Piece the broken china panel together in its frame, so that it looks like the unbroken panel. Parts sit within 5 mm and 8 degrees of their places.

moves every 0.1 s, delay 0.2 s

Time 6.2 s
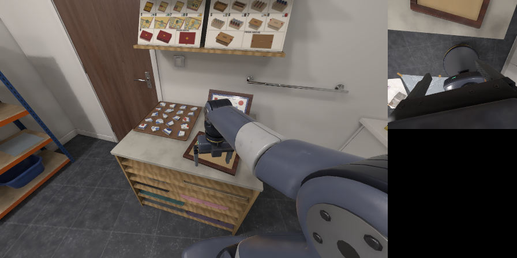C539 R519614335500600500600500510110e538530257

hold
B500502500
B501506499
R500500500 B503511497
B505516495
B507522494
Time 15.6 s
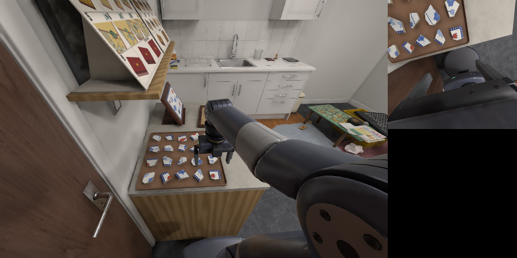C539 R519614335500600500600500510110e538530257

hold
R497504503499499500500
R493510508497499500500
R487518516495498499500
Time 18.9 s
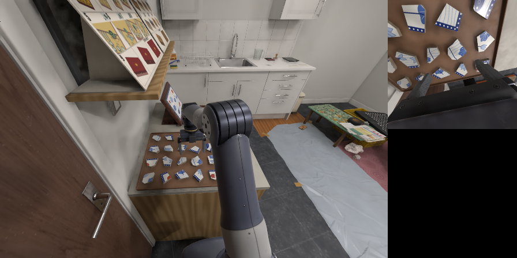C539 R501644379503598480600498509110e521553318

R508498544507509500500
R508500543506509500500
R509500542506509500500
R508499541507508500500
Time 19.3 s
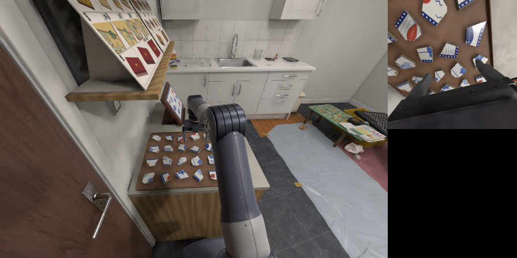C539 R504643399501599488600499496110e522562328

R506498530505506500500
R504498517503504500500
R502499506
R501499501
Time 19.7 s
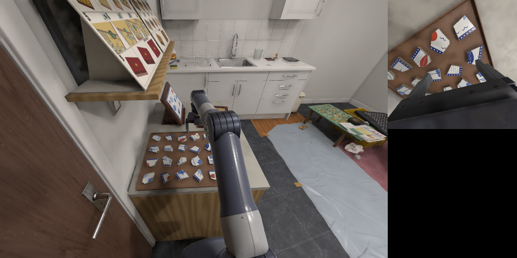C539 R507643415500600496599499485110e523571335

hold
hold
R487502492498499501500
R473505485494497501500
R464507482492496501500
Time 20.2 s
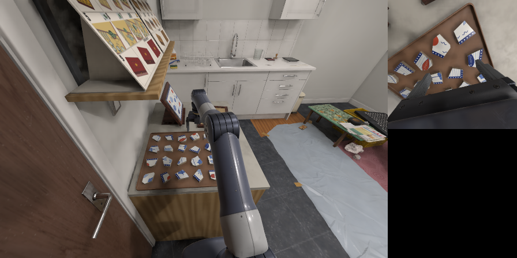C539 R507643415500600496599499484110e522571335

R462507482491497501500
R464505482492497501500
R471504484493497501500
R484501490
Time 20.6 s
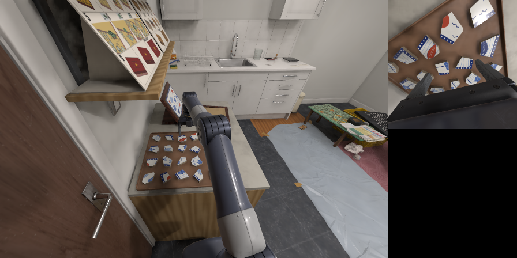C539 R491646408499599484599499489110e514577337

R496500496
hold
hold
R495498495500497501500
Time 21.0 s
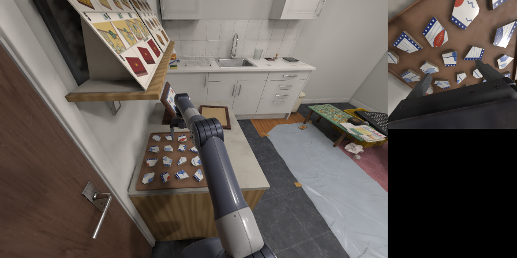C539 R485647405499598479600499491110e512578337

R488496489501493501500
R480493481503489501500
R475491475504485501500
R473489474505484501500
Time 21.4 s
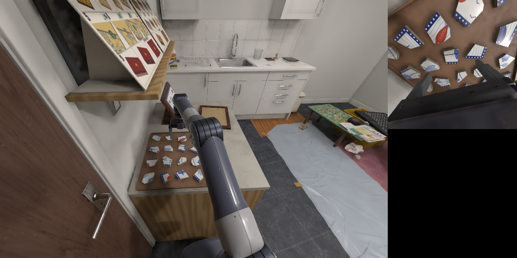C539 R481646401499598480600500498110e509573333

R474490476505484501500
R473491476504484501500
R474492477503485501500
R478493480503488500500
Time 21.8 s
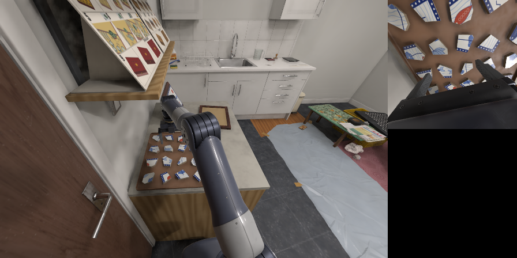C539 R469642391502599488597501523110e504564324

R486495487502492500500
R494497493501496501500
hold
hold
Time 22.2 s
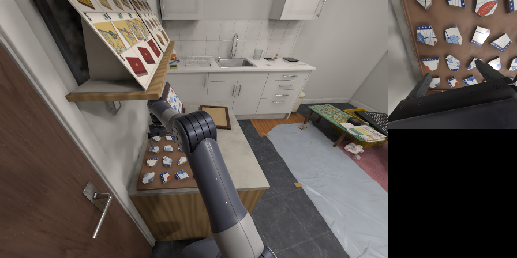C539 R460640384503600492592500538110e502560319

R501499500500500500500
hold
R501499499500500500462
R502499498500499500500
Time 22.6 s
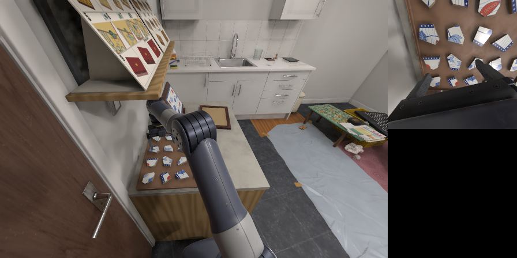C539 R460640384503600492592500538110e502560319

R502498498500498500500
R502498497500497500500
R502499496500495501500
R502500494501493501500
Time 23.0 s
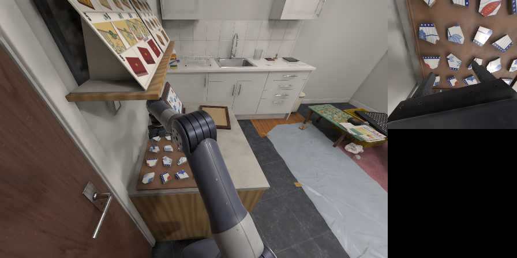C539 R461640383503600492591500541082e502560318

R502500494501491500500
R502500492500489500500
R501501491500488501500
R501501489500486501500
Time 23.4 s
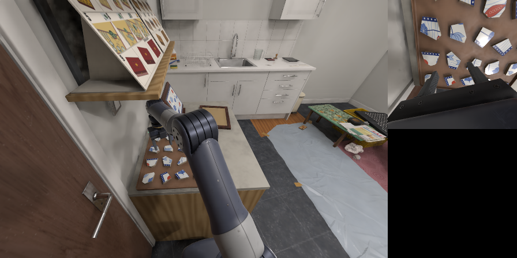C539 R461640381504600493585501553072e502558316

R502501488500485501500
R502501489500484501500
R502501489500483501500
R502501489501484501500
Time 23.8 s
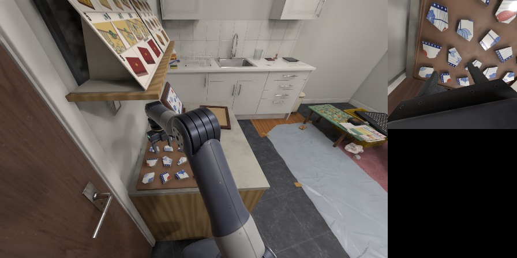C539 R461641376504600494570502571072e503555313

R502501489501484501500
R501501489500483501500
R501501488500483501500
R501501489500484501500
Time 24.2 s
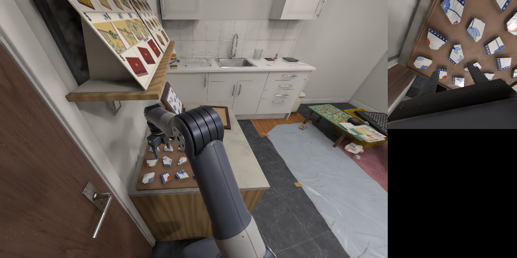C539 R461642372504600495550502587072e504552310

R502501489500484501500
R502502489500483501500
R502502488501483501500
R502502488501484500500
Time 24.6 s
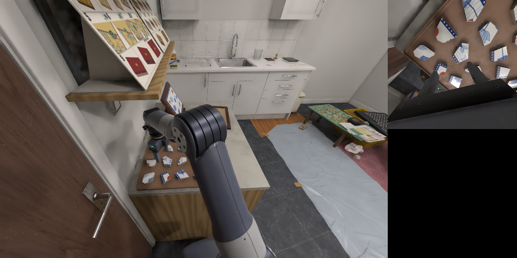C539 R462643367503600497526502597072e505549306

R502502488500484500500
R502502490500484501500
R503504491500483501500
R502504490500483501500
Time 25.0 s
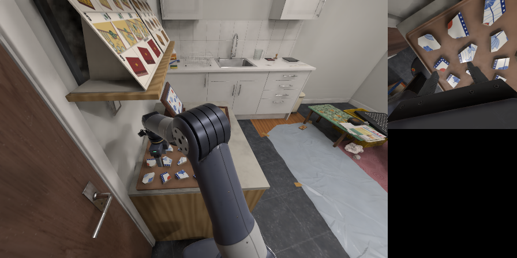C539 R462645362503600498501502600072e505547303

R501504489500483501500
R501504489500484501500
R501505490501484501500
R502505490500484501500
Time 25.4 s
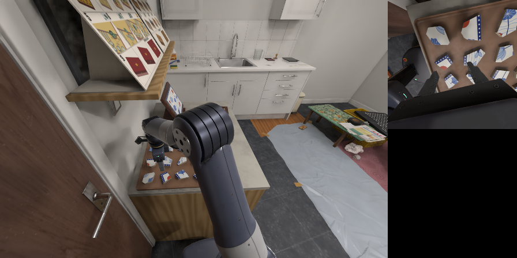C539 R462647358502600499475502597072e506546301

R501505490500484501500
R501505491500483501500
R501506492500483501500
R502507494501484501500
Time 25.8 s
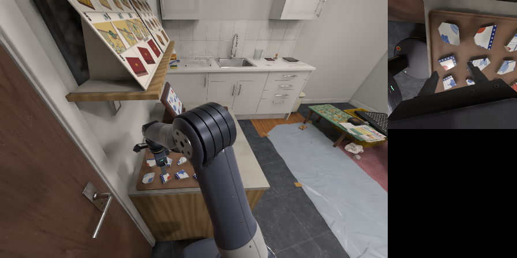C539 R462650354501600500451501587072e506545299

R502509494501485501500
R501508494500490501500
R501508495
R501507497500499500500
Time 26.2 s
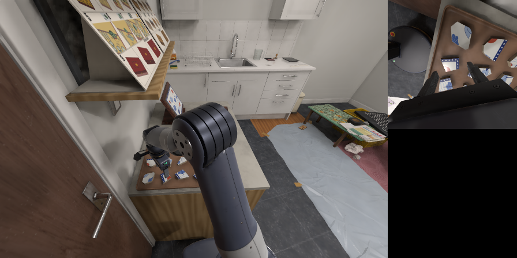C539 R463653351500600500434500575072e506544299

R502506497
R502504498
R502503499
R501502499
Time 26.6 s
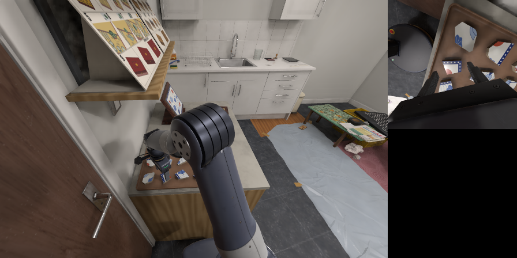C539 R463656350500600500433500574072e505545299

hold
hold
R501500500
hold
hold
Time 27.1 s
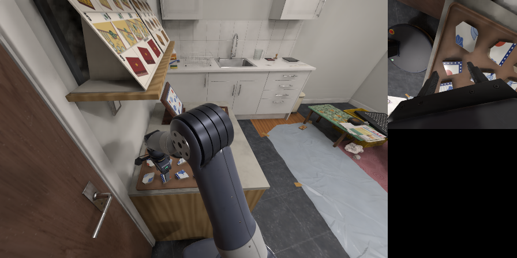C539 R463657350500600500433500574072e505545299

hold
R501500500
R501503500
R501505501
R501505501500501500500
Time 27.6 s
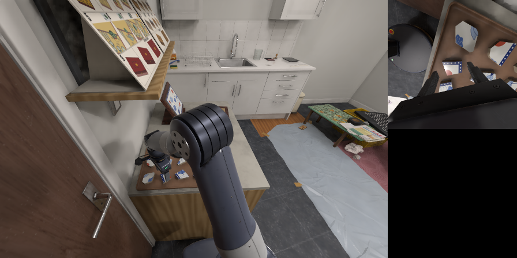C539 R463658350500600500433500574072e505546300

R501504500
R501504500
R500504500
R500505500
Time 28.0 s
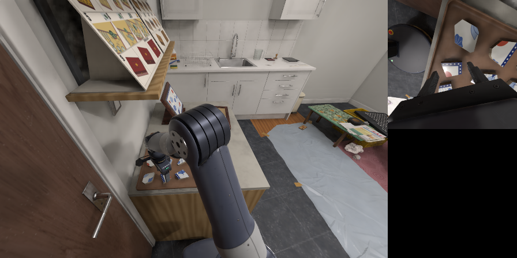C539 R463660351500600500434500575072e504547301

R501505500
R501504500
R501504500
R501505500
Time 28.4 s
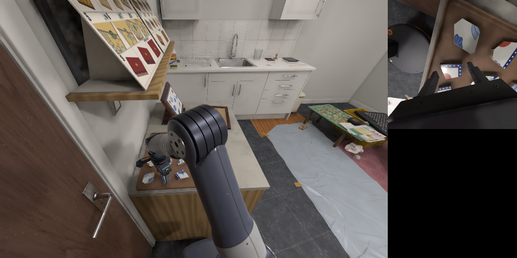C539 R463663351500600500434500575072e503548302

R501505500500501501500
R501505500
hold
hold
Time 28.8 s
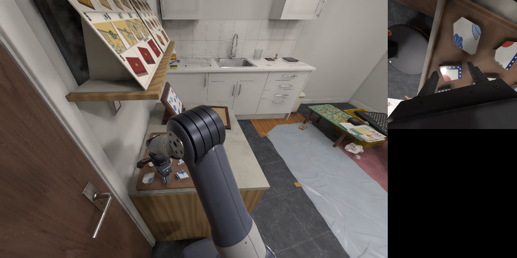C539 R463665351499600500435499576072e502549303

hold
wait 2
R501500500500500500471
hold
hold
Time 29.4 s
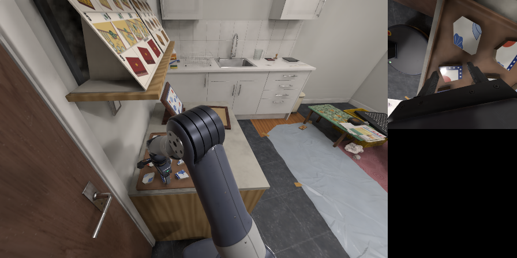C539 R463665351499600500435499576070e502549303

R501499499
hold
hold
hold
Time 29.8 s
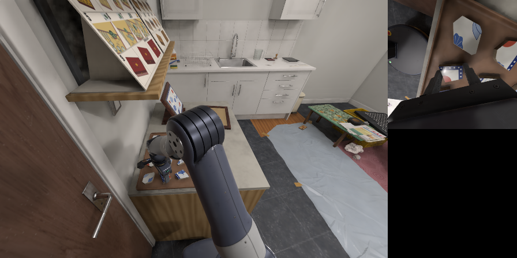C539 R463666351499600500435499576053e502549303

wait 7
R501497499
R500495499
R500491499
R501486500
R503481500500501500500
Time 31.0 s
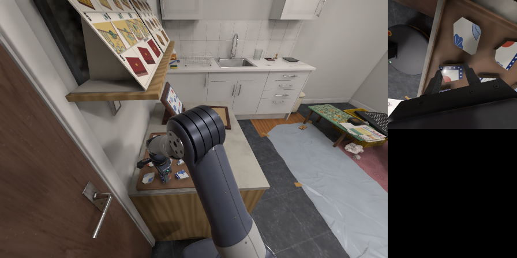C539 R463664351500600500435500576053e503548303

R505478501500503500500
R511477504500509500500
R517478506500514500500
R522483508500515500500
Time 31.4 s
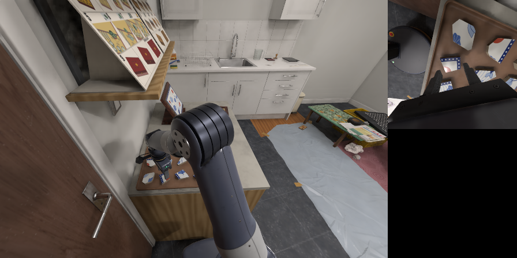C539 R465655352500600500440499580051e507544299

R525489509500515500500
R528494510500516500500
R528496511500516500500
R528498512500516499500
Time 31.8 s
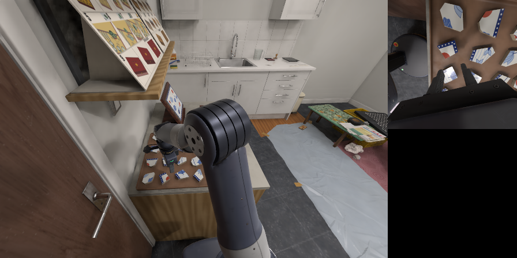C539 R475649356499600501460499592043e513542298

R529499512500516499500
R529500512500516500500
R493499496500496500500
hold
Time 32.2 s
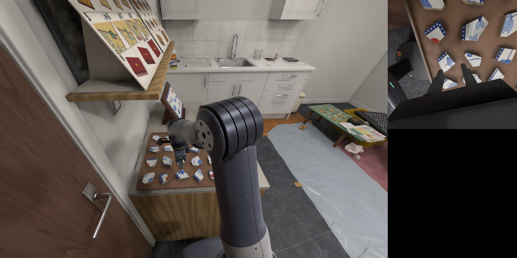C539 R488649362500600500484500599043e518541300

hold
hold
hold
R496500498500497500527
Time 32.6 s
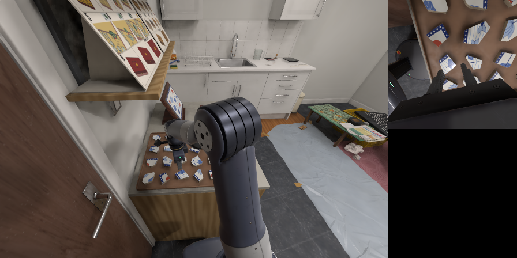C539 R483649359500600500475500597043e516541299

R491501495500494500500
R484501492500490500500
R477502489500487500500
R473504486500486501500
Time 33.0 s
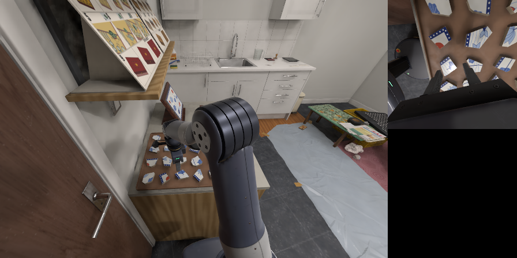C539 R478649358500600500466500594062e514542299

R473505485500485501500
R475508487500485500500
R475512489500485500500
R479518492500487501500
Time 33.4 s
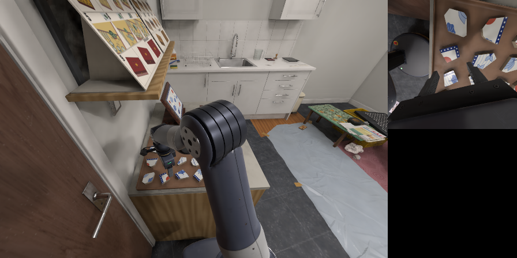C539 R466652352500600500446500584070e508543298

R485521494500490501500
R493518496
R499512498500498500500
R501505499
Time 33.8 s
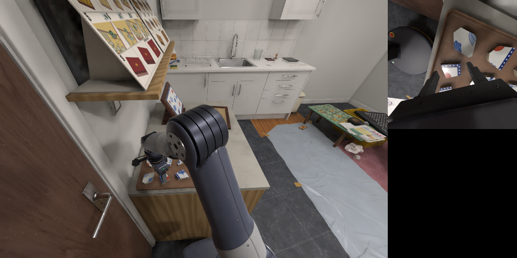C539 R459661349500600500434500575070e502547301

R501502499
hold
hold
hold
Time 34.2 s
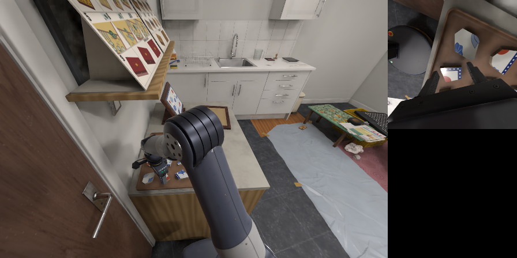C539 R459662349500600500434500575070e501548301

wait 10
R502501499
R504503499
R504506499
R503507499
R502506499
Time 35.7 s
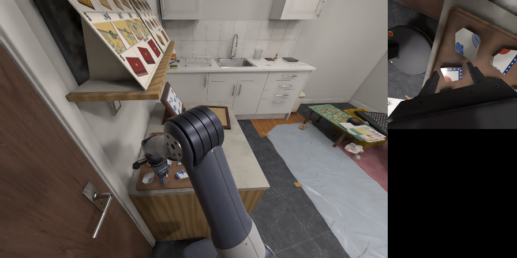C539 R460663349500600500434500575070e501548302

R502505500
R502503500
hold
hold
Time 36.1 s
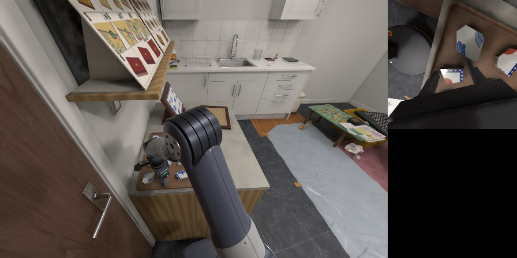C539 R461666349500600500434500575070e501549303

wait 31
R501499499500500501472
hold
R501499500
hold
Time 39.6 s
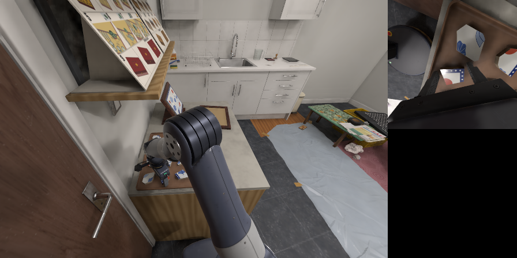C539 R461666349499600500434499575061e501549303

hold
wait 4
R501498499
R501497499
R501496499
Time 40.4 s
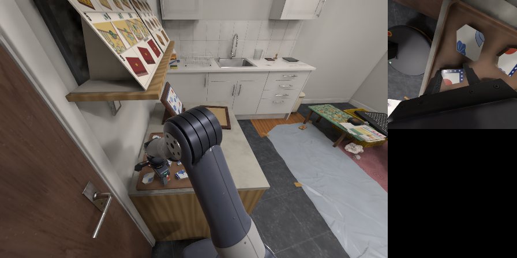C539 R461666349499600500434499575053e501549303

R501495499
R501494500
R501495500
R502496500
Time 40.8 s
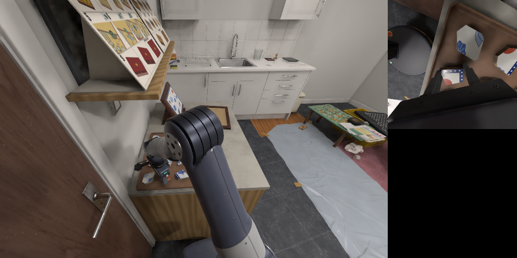C539 R461665349499600500434499575053e502548302

R502497500
hold
hold
hold
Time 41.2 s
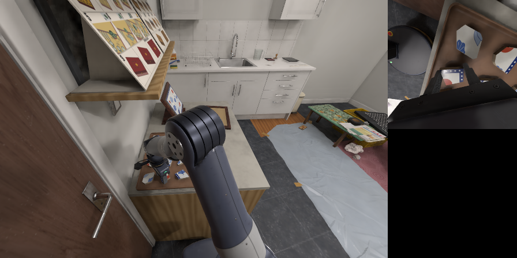C539 R461664349499600500434499575053e502548302

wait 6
R502496500
R503494500
R505491501500501500500
R507488502500502500500
R513486505500507500500
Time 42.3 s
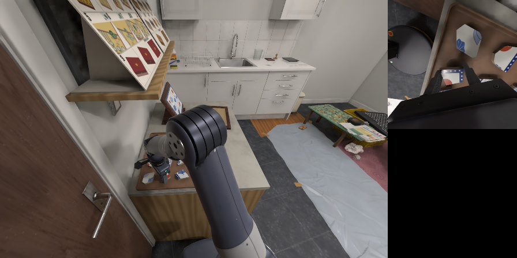C539 R462662349499600500434500575053e503547301

R519487507500511500500
R524489510500514500500
R527490511500516500500
R529492511500516500500
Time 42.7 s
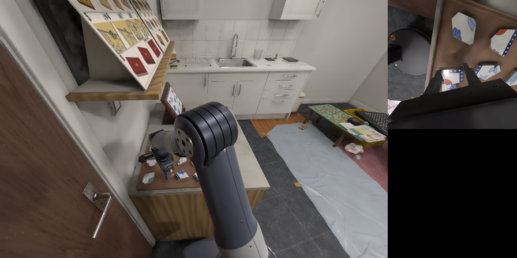C539 R469656352499600500446499584053e509544300

R529492511500516499500
R528493511500516499500
R528494512500516500500
R528496512500515500500
